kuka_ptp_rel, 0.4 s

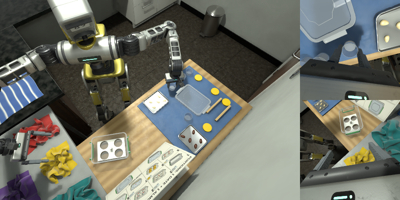R joints 102 54 -102 75 -39 77 -76, 510 -226 199, -1 71 -71, 100 2 0, 110. L joints 107 128 -112 132 -103 91 7, 180 457 43, 0 0 -100, 1 -100 0, 46. Torso joints 395. Base. Camera 725 230 960, -45 6 -89, 15 99 -1

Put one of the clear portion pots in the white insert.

L: PTP_REL {A1 0.02, A2 -1.24, A3 5.12, A4 0.68, A5 3.82, A6 3.81, A7 1.13}
L: GRIP(42.6)
